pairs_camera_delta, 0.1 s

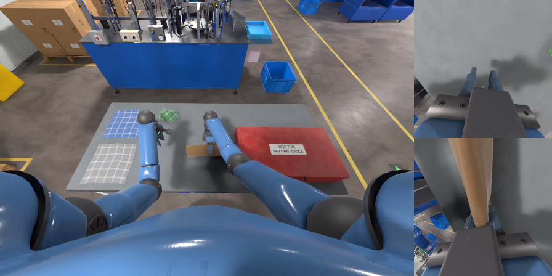R 19 79 868, 0 86 51, 0 -51 86, 26. L -281 21 830, 0 50 87, 34 -81 47, 30. Base. Head 0 58. Camera 1616, 0 -53 -85

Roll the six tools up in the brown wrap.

R: position x=+0 y=+0 z=+2 rotation rx=-1.5 ry=+0.0 rz=+0.0 grip=-9 | L: position x=+0 y=+0 z=+0 | base forward=+0 left=+0 turn_left=+0.0
